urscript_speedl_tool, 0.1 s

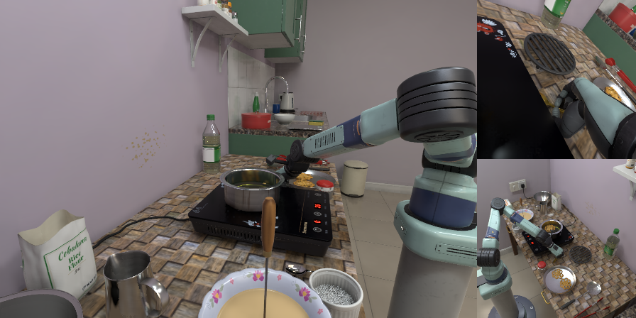R 139 385 827, -12 99 -3, -29 0 96, 0, tips 18 36 106, 19 52 108, 7 44 66, -10 41 59, -21 40 53. Camera 380, 0 27 96, 100 0 0

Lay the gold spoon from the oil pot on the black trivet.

speedl(in_tool([-0.006, 0.008, -0.032, 0.00, 0.00, 0.00]), a=5)
rq_move(255)
set_thumb([0.000, 0.000, 0.000])
set_index([0.000, 0.000, 0.000])
set_middle([0.001, 0.011, -0.005])
set_ring([0.001, 0.016, -0.015])
set_little([0.000, 0.000, 0.000])
